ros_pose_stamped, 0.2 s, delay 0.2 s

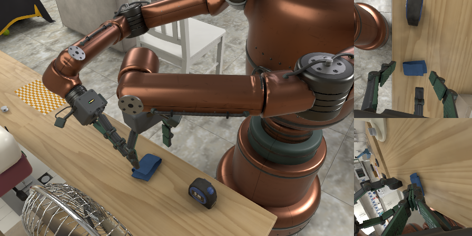R 637 -275 811, 0 81 -58, 0 -58 -81, 0. L 612 -194 837, -2 1 -100, 98 -19 -3, 96. Camera 971 173 1466, -56 -43 -71, -61 80 -1
right_pose: {position: {x: 0.6372, y: -0.2751, z: 0.8108}, orientation: {x: -0.889, y: 0.000, z: 0.000, w: 0.458}}
right_gripper: {position: 0.0000}
left_pose: {position: {x: 0.6122, y: -0.1935, z: 0.8368}, orientation: {x: -0.772, y: -0.636, z: 0.008, w: 0.010}}
left_gripper: {position: 0.0956}

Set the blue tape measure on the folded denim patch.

right_pose: {position: {x: 0.6161, y: -0.2954, z: 0.8351}, orientation: {x: -0.913, y: 0.001, z: 0.002, w: 0.407}}
right_gripper: {position: 0.0400}
left_pose: {position: {x: 0.6089, y: -0.1573, z: 0.8364}, orientation: {x: -0.763, y: -0.647, z: 0.007, w: 0.006}}
left_gripper: {position: 0.0879}
